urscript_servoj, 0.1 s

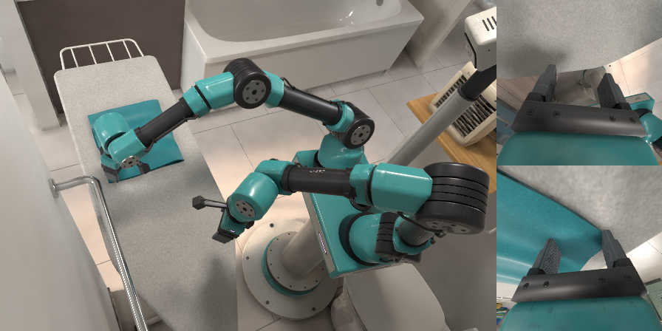R joints -9 59 62 -22 63 -128, 796 -186 901, 1 0 -100, 54 84 0, 70. L joints -25 22 120 -29 38 19, 537 106 1045, 19 -10 -98, -46 -89 0, 70. Camera 737 456 1939, -28 -48 -83, -96 22 19
servoj([-0.1491, 1.0341, 1.0886, -0.3920, 1.0989, -2.2291]) # right
rq_move(65) # right
servoj([-0.4357, 0.3796, 2.0866, -0.5134, 0.6657, 0.3325]) # left
rq_move(65) # left

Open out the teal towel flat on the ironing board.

servoj([-0.1478, 1.0362, 1.0924, -0.3940, 1.0918, -2.2282]) # right
